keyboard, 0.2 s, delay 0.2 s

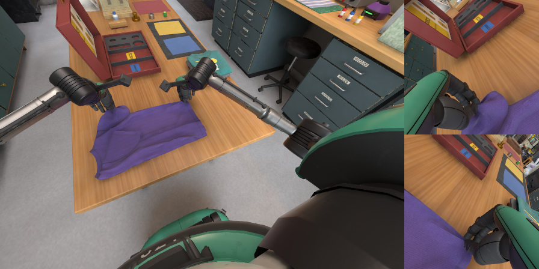R -44 453 457, 0 100 3, -45 -3 89, 0, tips 16 46 122, 20 58 126, 4 53 124, -12 50 122, -28 52 109. L -296 431 377, -2 100 5, 43 5 -90, 0, tips 16 -49 120, 22 -59 127, 5 -53 124, -13 -49 122, -28 -51 110. Base. Head -25 50. Camera 484, 5 84 54, 100 -6 0

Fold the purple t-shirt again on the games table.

R> d2 r4 s3 i1 L> d4 r9 s7
